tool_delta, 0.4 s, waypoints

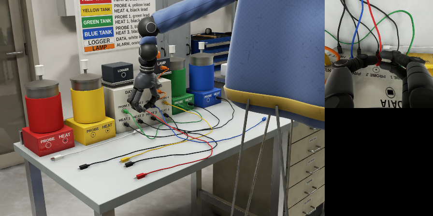R -98 473 1576, -13 98 13, -76 -1 -65, 3, tips 0 -13 157, 15 11 160, -15 12 160. Base. Camera 575, -1 28 96, 100 3 0

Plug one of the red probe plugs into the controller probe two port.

R492499502500500500497t500504498i500496497m500496497
